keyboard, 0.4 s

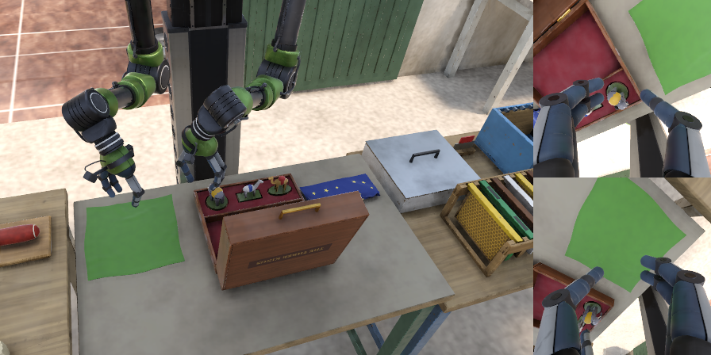R -281 837 737, 1 100 -4, -84 3 54, 50, tips 0 -34 146, 12 33 147, -12 33 147. L -96 828 798, 6 99 -16, -95 10 30, 50, tips 0 34 146, 12 -33 147, -12 -33 147. Base. Camera 985, 6 71 70, 100 -9 0

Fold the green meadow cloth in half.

R> a45 f25 s16 i2 e13 L> a49 f28 s18 i3 e15 l1
